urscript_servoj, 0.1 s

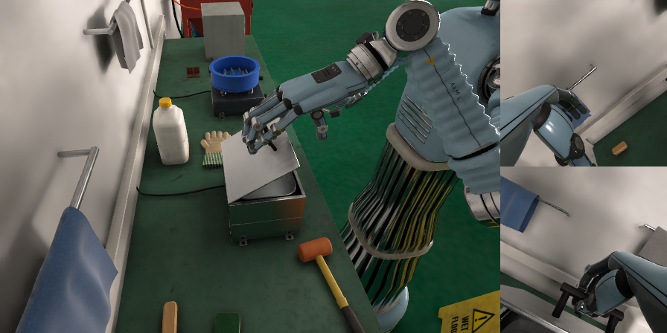R joints 17 27 -30 126 -6 -67 53, 520 -59 321, 31 23 -92, 95 0 31, 0, tips 16 81 124, 24 90 126, 7 90 126, -11 90 121, -28 99 106. L joints 57 62 -14 112 56 -98 40, 547 242 554, 0 0 -100, -100 0 0, 108, tips 16 -23 126, 25 -155 127, 6 -155 127, -11 -156 122, -28 -156 103. Torso joints 592. Camera 681 676 887, -11 -73 -67, -99 15 0
servoj([0.2978, 0.4646, -0.5267, 2.1996, -0.0977, -1.1755, 0.9201]) # right
rq_move(255) # right
set_thumb([0.016, 0.081, 0.124]) # right
set_index([0.024, 0.090, 0.126]) # right
set_middle([0.007, 0.090, 0.126]) # right
set_ring([-0.011, 0.090, 0.121]) # right
set_little([-0.028, 0.099, 0.106]) # right
servoj([0.9890, 1.0747, -0.2367, 1.9464, 0.9835, -1.7031, 0.6962]) # left
rq_move(0) # left
set_thumb([0.016, -0.023, 0.126]) # left
set_index([0.025, -0.155, 0.127]) # left
set_middle([0.006, -0.155, 0.127]) # left
set_ring([-0.011, -0.156, 0.122]) # left
set_little([-0.028, -0.156, 0.103]) # left
set_torso([0.592])

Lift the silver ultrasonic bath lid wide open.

servoj([0.4405, 0.4680, -0.4796, 2.1433, 0.0758, -1.3146, 0.8910]) # right
set_thumb([0.017, 0.088, 0.120]) # right
set_index([0.023, 0.085, 0.124]) # right
set_middle([0.006, 0.088, 0.125]) # right
set_ring([-0.011, 0.090, 0.122]) # right
servoj([0.9880, 1.0743, -0.2371, 1.9436, 0.9836, -1.7015, 0.6944]) # left
